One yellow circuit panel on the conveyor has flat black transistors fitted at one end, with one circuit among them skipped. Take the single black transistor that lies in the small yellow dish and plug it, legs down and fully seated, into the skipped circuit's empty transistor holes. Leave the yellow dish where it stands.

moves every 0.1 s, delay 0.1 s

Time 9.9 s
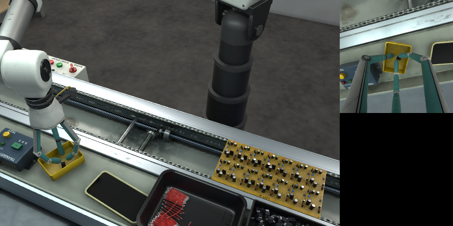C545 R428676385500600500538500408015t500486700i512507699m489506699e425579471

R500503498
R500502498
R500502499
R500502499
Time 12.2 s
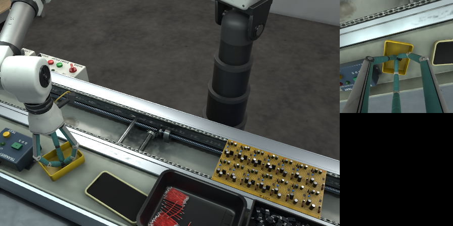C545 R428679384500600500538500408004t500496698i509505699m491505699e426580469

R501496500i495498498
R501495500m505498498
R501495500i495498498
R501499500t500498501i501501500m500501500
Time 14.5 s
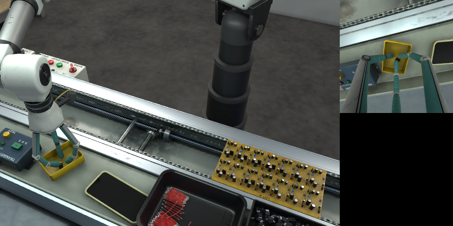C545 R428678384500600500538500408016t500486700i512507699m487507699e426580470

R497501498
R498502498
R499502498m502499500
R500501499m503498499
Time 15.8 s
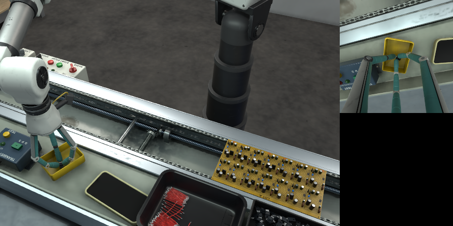C545 R427679383500600500538500408007t500491700i510505700m491505700e427580469

Rt500502499i496498499m503498499
Rt500503498i492496498m507496498
hold
Ri493497498m507497498
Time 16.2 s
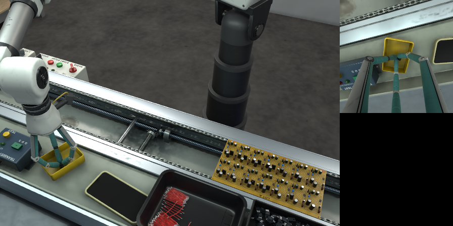C545 R427679383500600500538500408003t500496698i509504699m491504699e427580469

hold
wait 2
R501498501
hold
R501496500
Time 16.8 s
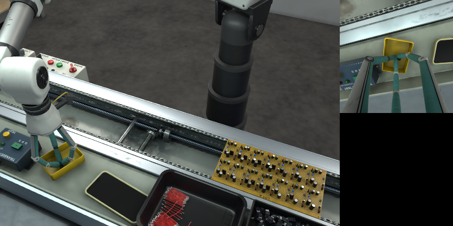C545 R427679383500600500538500408003t500496698i509504699m491504699e427580469

R501495500
R501492500
R501487500
R501479500
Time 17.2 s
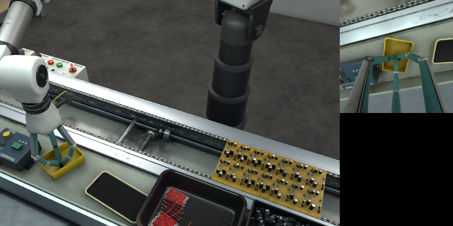C545 R427678384500600500538500408001t500495698i508503699m493503699e426580469

R502501500
hold
hold
hold
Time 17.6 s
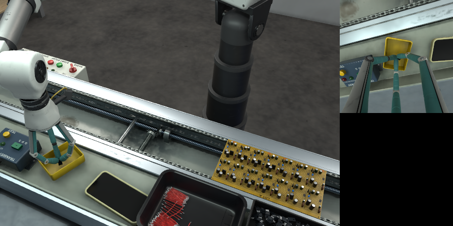C545 R427677384500600500538500408001t500495698i508503699m493503699e426579469

hold
hold
R501499500
hold
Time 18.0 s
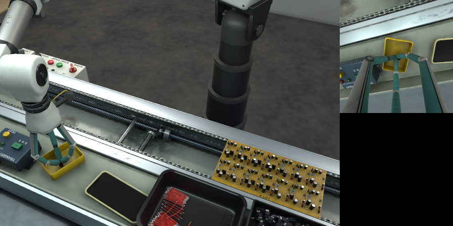C545 R427677384500600500538500408001t500495698i508503699m493503699e426580469

R501498500
R501497500
R501492500
R501484500
R500475501
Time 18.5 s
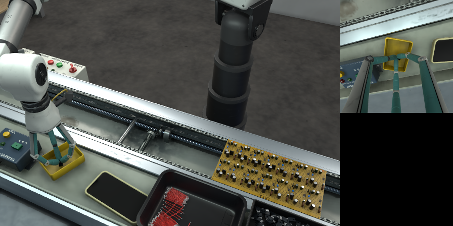C545 R426676384500600500538500408001t500495698i508503699m493503699e426579469

R497466503
R493466505500493500500
R491472506500479500500
R491482507500466500500
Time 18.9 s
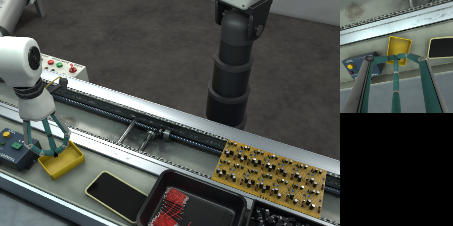C545 R425667384500600500542500409001t500495698i508503699m493503699e424575471

R490489507500458500500
R489493508500456500500
R489495508500455500500
R487495509500455501500
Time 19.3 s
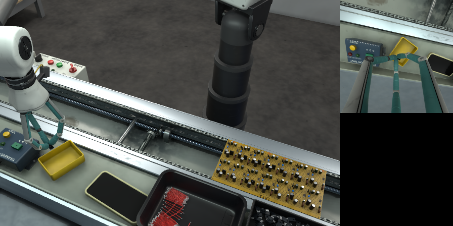C545 R421663387500600500578500437001t500495698i508503699m493503699e422572474

R486496509500454501500
R484497510500454501500
R484499510500454500500
R484500511500454500500
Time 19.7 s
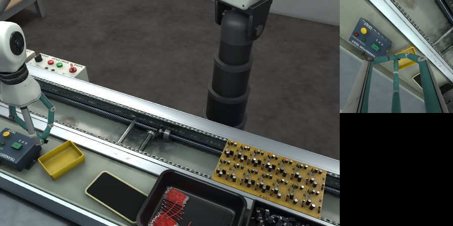C545 R416662390500600500599500484001t500495698i508503699m493503699e421570477

R484501511500454500500
R484502511500454500500
R484503510500454501500
R485504510500454501500
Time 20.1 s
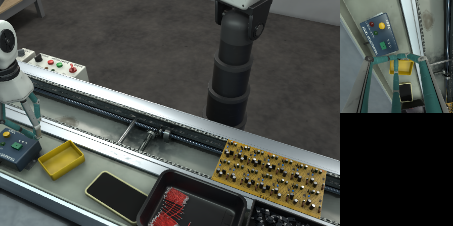C545 R410663393500600500593500536001t500495698i508503699m493503699e420569480

R486505509500454501500
R488506508500456500500
R491507506500459500500
R494507505500466500500
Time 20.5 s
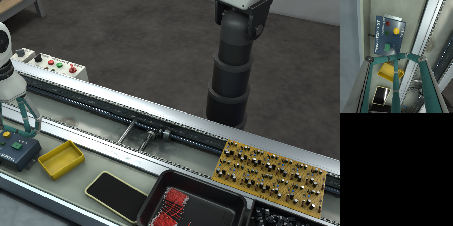C545 R405665396500600500564500577001t500495698i508503699m493503699e420569481

R496508503500477501500
R498507502500487501500
hold
R500501500500498500500
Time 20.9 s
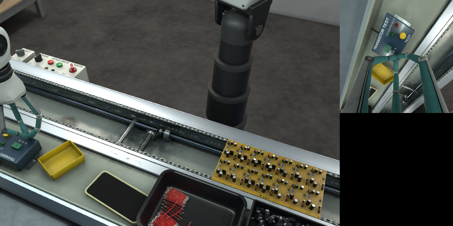C545 R404668397500600500541500591001t500495698i508503699m493503699e420570482

R501499500
hold
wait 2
R501500500
R501501501
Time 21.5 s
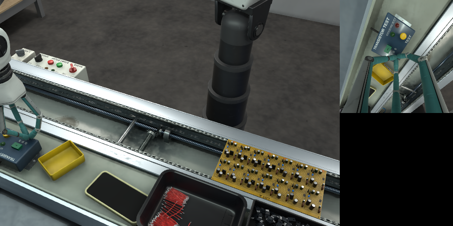C545 R403668397500600500541500591001t500495698i508503699m493503699e420570482

hold
R502501501
hold
hold
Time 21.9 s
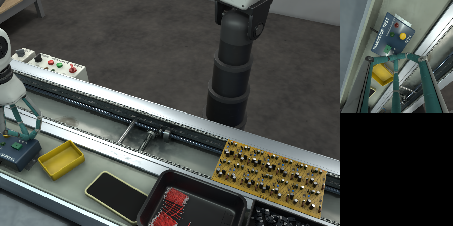C545 R403669398500600500541500591001t500495698i508503699m493503699e420570482

R501499500
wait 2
Rt500501499i496499498m504499498
Rt500495500i500502499m500501499
Rt500489501i506505500m494504500
Rt500488502i507505501m492505501
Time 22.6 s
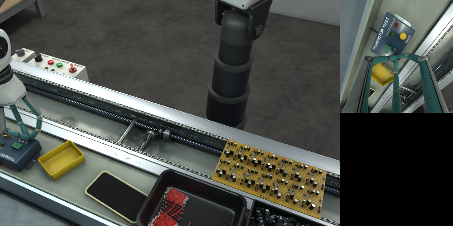C545 R403669398500600500541500591002t500494698i508503698m493503698e420570482

Ri507504501
hold
hold
hold
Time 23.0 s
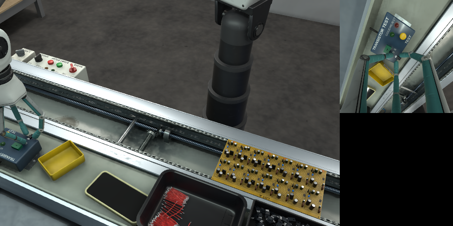C545 R403669398500600500541500591022t500483700i515509699m485508699e420570482

R502497500
R502494500e499495500
R501491500
R501489500
R501491500
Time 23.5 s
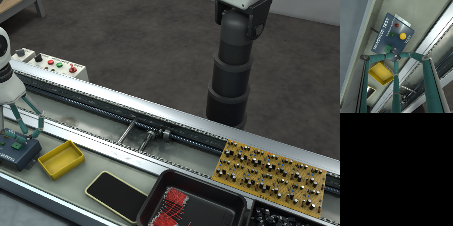C545 R403668398500600500541500591022t500483700i515509699m485508699e420569482

R502494500
hold
hold
hold
R502497502497490502500t500503500i498499500m502499500
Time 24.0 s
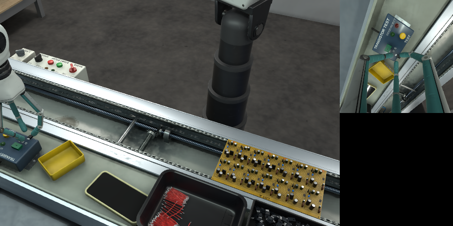C545 R403666398500600500541500591022t500483700i515509699m485508699e420568482

R503496504494480504500t500504499i496498499m504498499
R504496507491466507500t500506498i494496498m507497498
R505496509489457510500t500501500i499499500m501500500
R506497510488450513500t500498501
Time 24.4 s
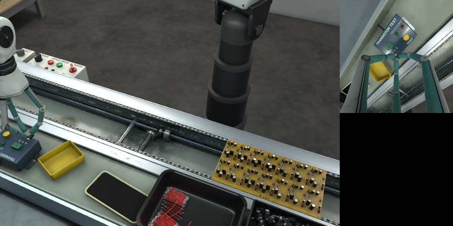C545 R404666398496600493517508598011t500488698i511506698m490506698e419567487

R506498510488448516500
R507499511490448518500
R507500510491449521500
R507501510492449523500
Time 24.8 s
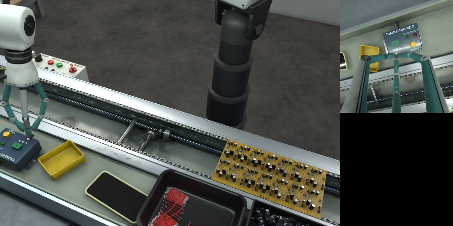C545 R405665401487596475458518589016t500485700i512507699m488507699e419566501

R506502510492450525500
R506503510494451528500e504493532
R506504510495453530500
R506504508496454532500
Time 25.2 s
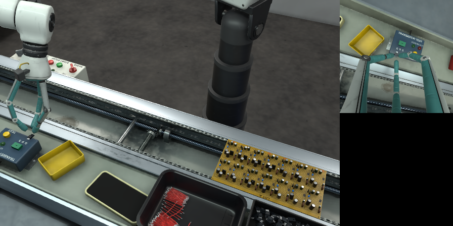C545 R405666403479588458413503550016t500485700i512507699m488507699e420565513

R506506508497455534500
R506506507498457536500
R506507506498460537500
R505505504499467532500
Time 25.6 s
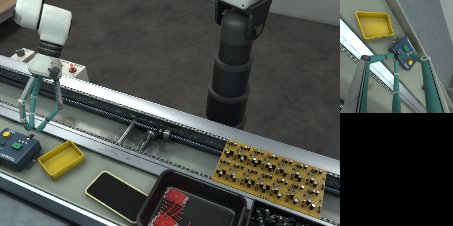C545 R406667404472577442405467502016t500485700i512507699m488507699e422564521

R504504503500475526500
R502502502500482522500
R503502501500484519500e509516513
R502502501500485519500e515526521
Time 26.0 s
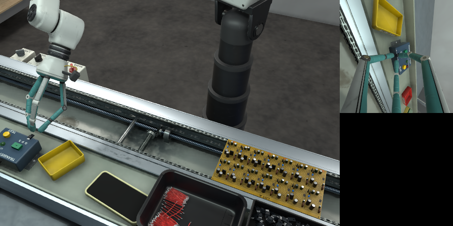C545 R407668405468567433423441477016t500485700i512507699m488507699e423566525

R502502501500486518500e522536526
R502502502500488518500e526540528
R501501502500489518500e528539526
R500502502501489518500e528537523
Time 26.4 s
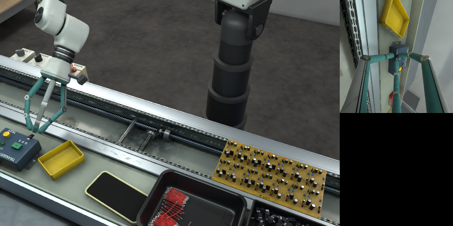C545 R407669404467561428441427465016t500485700i512507699m488507699e429576532

R500502501501488518500e528534520
R500503500501487521500e532537519
R500505500501486524500
R499505499500489520500e529532511
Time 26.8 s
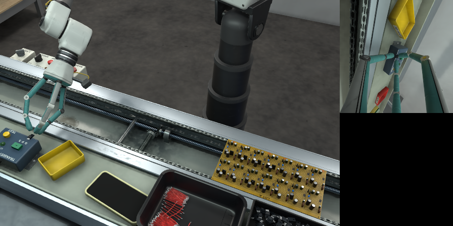C545 R407670404465555424463417457016t500485700i512507699m488507699e438588539

R498503498e519522505
R499501497
hold
hold
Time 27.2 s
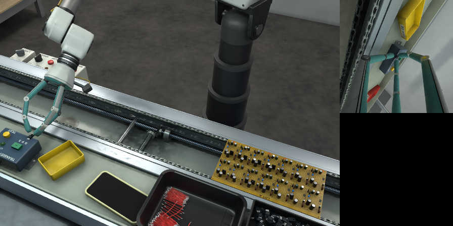C545 R406671403463550422479413455016t500485700i512507699m488507699e446596541

hold
R500499498
R499500497
R499500496e501504497
R499500496e503505498
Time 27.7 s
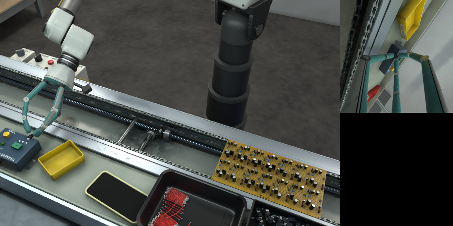C545 R406671403463550422479413455016t500485700i512507699m488507699e446597541

R499499496e502505497
R499499496e500503497
Re499501498
hold
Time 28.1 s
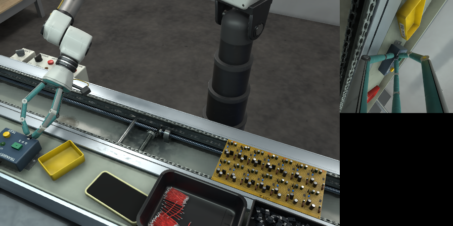C545 R405671402463550422479413455016t500485700i512507699m488507699e447599540

hold
hold
Rt500503500i498499501m502499501
Rt500505500i497498501m503498501
Rt500505500i496498500m504497500
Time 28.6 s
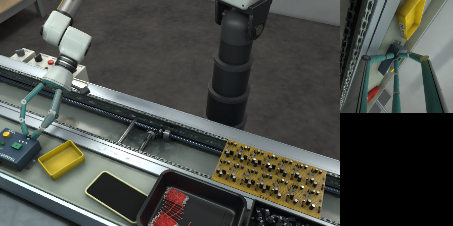C545 R405671401463550422479413455014t500487700i512507700m488507700e447599539

Rt500505500i495497500m505497500
Rt500506500i495497500m501499500
Rt500502499i496498498m504498498
Rt500505498i492495496m509495496
